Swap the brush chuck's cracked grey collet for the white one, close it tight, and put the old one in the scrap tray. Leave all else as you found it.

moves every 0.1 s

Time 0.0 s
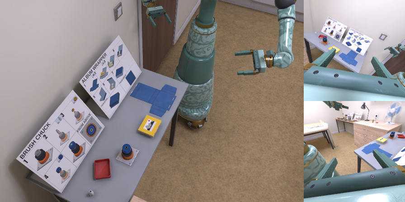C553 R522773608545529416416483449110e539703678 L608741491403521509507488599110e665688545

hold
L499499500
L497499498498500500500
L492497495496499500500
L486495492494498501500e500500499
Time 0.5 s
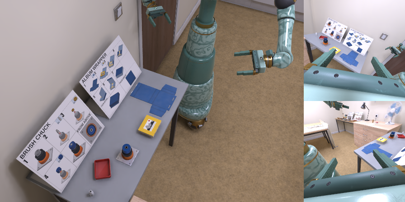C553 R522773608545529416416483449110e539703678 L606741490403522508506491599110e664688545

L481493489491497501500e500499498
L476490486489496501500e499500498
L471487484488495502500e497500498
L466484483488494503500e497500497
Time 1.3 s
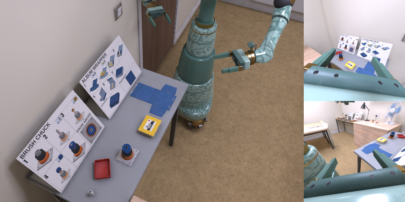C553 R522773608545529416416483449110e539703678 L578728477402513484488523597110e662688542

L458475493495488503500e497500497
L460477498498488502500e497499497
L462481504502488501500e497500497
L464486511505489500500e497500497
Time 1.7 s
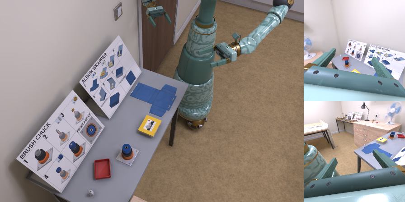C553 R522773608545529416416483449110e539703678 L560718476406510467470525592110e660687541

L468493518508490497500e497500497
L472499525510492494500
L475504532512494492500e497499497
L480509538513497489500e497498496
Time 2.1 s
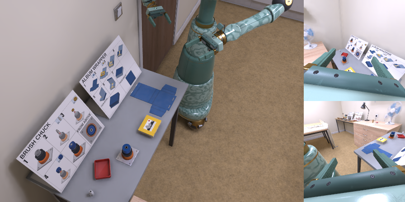C553 R522773608545529416416483449110e539703678 L548717486412522458460514591110e659687540

L485513544512500487500
L490515548512502486500
L495515549512504486500e498498496
L499514549510505485500e498499498
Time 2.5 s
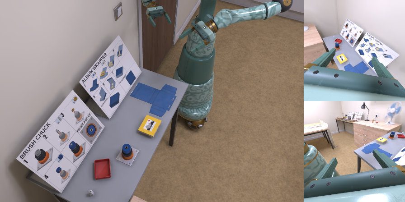C553 R522773608545529416416483449110e538703678 L543724506419547466464506593110e658687539

L502512548509506486500e498499497
L505510542507507487500e499498496
L507508536506507489500e499498496
L507506530505506491500e499499497
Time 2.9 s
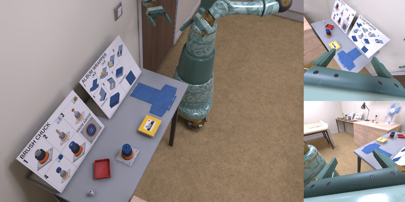C553 R522773608545529416416483449110e539703678 L545728526427565479474502596110e658687538

L506504522503505493500
L504502514502503495500
L502501506
hold
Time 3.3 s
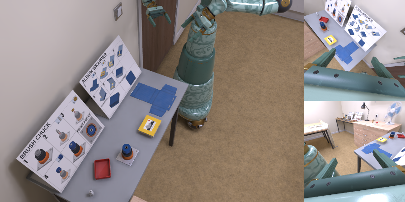C553 R522773608545529416416483449110e539703678 L547729532431571485478500598110e657686537

hold
hold
R500494496501498503497
R500487490503496506500
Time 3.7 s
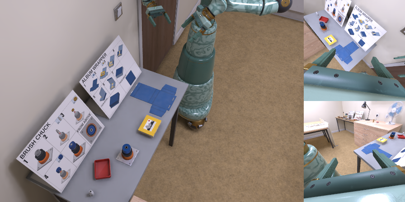C553 R521772607546531417417481447107e539703679 L547729532431571485478500598110e657686537

R501477483505494509494
R501468477506492512489
R501463473506490514500
R500461472507489514494e493499502
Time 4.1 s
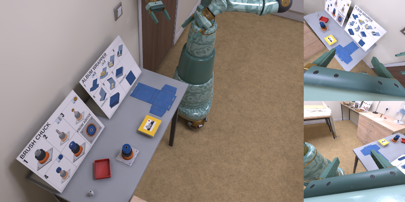C553 R521758596548548427429472435090e541702684 L547729532431571485478500598110e657686537

R499459472507489514500e486500496
R499459472507488514494e478500491
R499459472507487513500e470499484
R499459473507487512494e464498477
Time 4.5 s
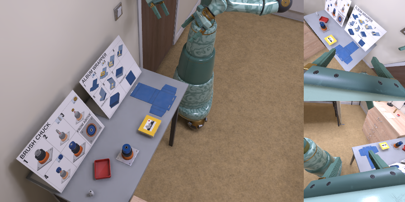C553 R521739584548566442448467421078e532702680 L547729532431571485478500598110e657686537

R498461474507486512500e462496470
R498466476507486511497
R498475481505489509500
R499484486504493506500
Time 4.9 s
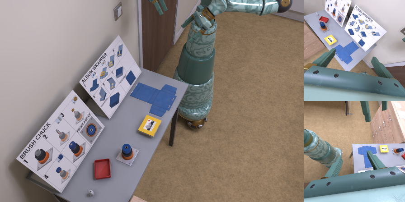C553 R520727574546578456468468411075e517700667 L547729532431571485478500598110e657686537

R500492493502496502500
hold
R501499501
hold
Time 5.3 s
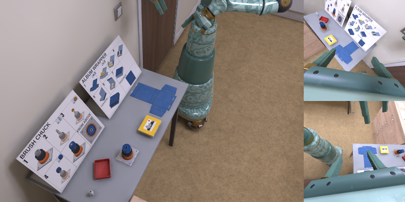C553 R520725573546578458470469410075e514699664 L547729532431571485478500598110e657686537

hold
B501503500
B503510499
B505516498
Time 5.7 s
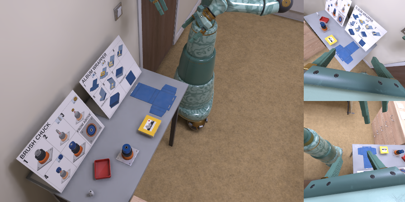C553 R521725572546578458470469410075e515699662 L548729531431571485479500598110e658686535

B507523497
B509529496
B511535495
B512540495
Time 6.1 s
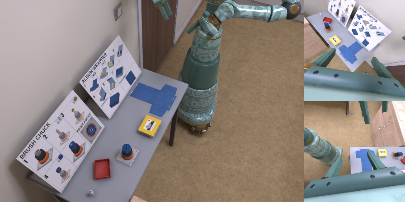C553 R527725560546578458469469410075e522699652 L554729518431571486480500598110e663686524

B514545495
B515550494
B516553493
B517555493
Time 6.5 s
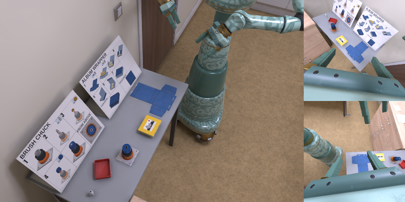C553 R537725541545578457467469411075e533699634 L563729499430571487482500598110e672686503

B518558493
B518559493
B518559492
B518559492
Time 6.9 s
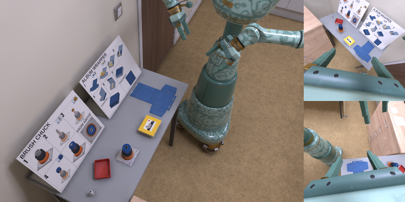C553 R549725518544578456465469411075e546699612 L574729476430571489484500599110e682686478

B518558493
B517556493
B516553493
B515549494
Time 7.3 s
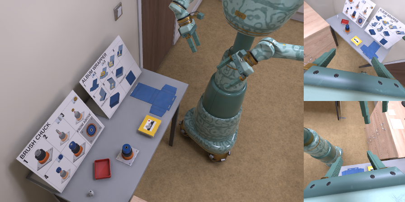C553 R559725497543578455464469412075e559699591 L583729454430571490486500599110e692686454

B514545495
B513540495
B511534496
B509529496
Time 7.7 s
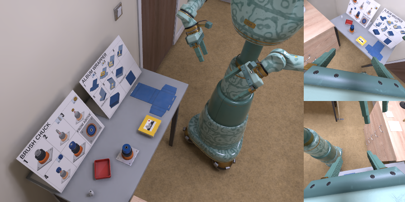C553 R565725482542578454462469413075e567699575 L589729439430571491487500599110e698686436

B507523497
B505516498
B503509499
hold
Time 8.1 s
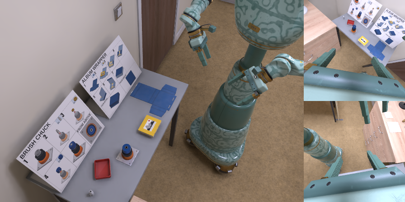C553 R568725477542578454462469413075e570699568 L591729433430571492488500599110e701686428

B501502498
B504503495
B507505493
B509508490
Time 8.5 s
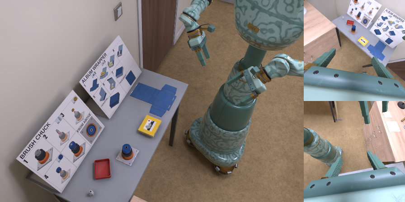C553 R566725476541578453460469414075e571699567 L589729432430571492489500599110e699686425

B511510487
B514512485
B516514482
B518516479
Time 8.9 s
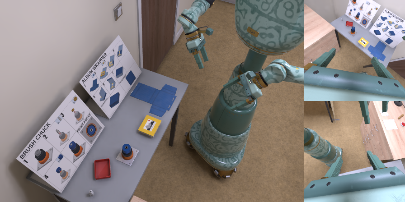C553 R563725472539578451456469416075e572699563 L583729427429571496495500600110e693686415

B521518477
B523520476
B524521474
B526522471
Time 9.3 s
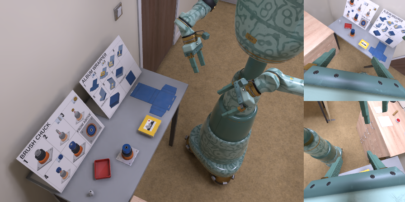C553 R557725464535578449450469419075e573699555 L574729418429571502502500600110e683686399

B528524469
B529525468
B530526467
B532527466
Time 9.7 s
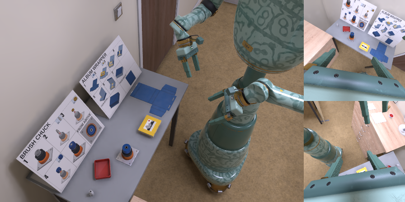C553 R549725457530578445442469425075e574699545 L561729409430571509512500599110e668686379

B533527465
B533528464
B533529463
B534529462
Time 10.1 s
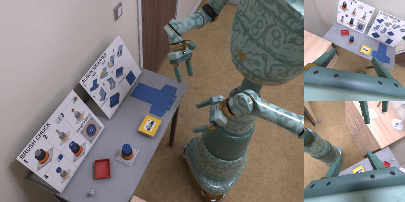C553 R538725449523578442434469431075e573699534 L545729400431571516523500597110e649686359

B535529463
B535529463
B534528463
B533528463
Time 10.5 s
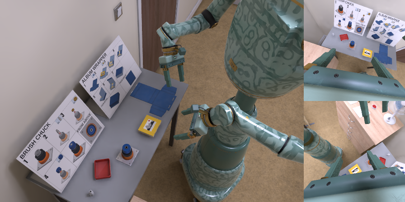C553 R527725442517578440427469439075e571699523 L528729392434571524534500594110e627686340

B533528464
B532527465
B531526466
B530525468
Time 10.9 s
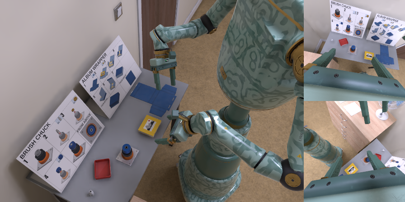C553 R516725437510578439421469448075e568699513 L512729388436571531544500590110e604686325

B528524469
B527523470
B526522472
B523521474
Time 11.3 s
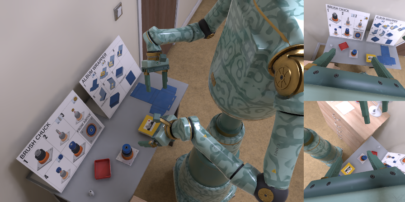C553 R506725433505578438416469455075e565699504 L498729385439571536551500586110e584686314

B521519477
B520517479
B518515481
B515513483
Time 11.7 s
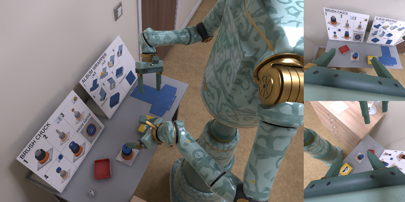C553 R499725431501578438414469460075e562699498 L488729383442571540557500582110e568686307

B513511486
B510509488
B508507491
B506505494
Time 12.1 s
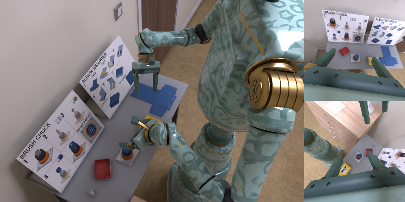C553 R495725431499578438412469463075e560699495 L483729383443571542559500580110e559686304

B503503497
hold
hold
hold
